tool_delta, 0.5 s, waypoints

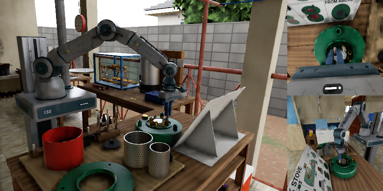R 133 351 973, 0 100 0, -70 0 -72, 9. Camera 1279, 1 26 97, 100 -2 0

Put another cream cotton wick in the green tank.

R500500521500500500498
